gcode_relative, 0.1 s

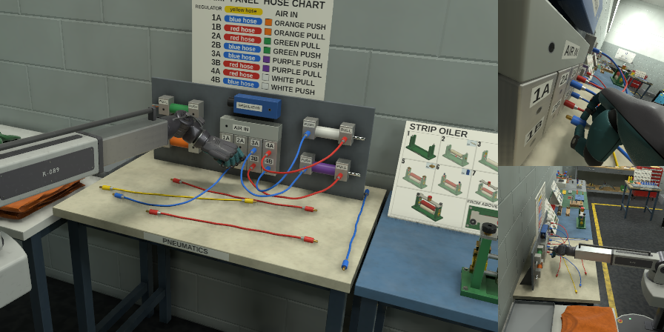R 877 -156 72, 39 -17 -91, 13 -96 24, 0, tips 18 36 105, 19 58 102, 7 32 70, -8 29 64, -17 31 56. Base. Camera -456 -975 719, 80 46 -38, 51 -86 4

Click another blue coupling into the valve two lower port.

G91 G1 X0.9 Y-0.1 Z-1.5
